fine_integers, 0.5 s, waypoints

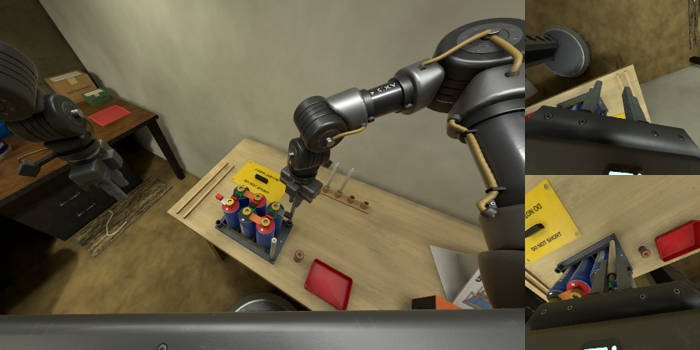R 426 -108 196, 0 0 -100, -72 -69 0, 13. L 404 370 298, 0 0 -100, 92 38 0, 37. Base. Camera 128 -1 675, 65 -1 -76, -1 -100 0
42563,-10828,19618,-28868,12371,71,1303,40398,37024,29776,-17426,-26074,-31,3741,0,0,0

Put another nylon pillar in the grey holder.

42586,-10790,18367,-28874,12370,65,6,40392,37068,29757,-17425,-26075,-28,3741,0,0,-1
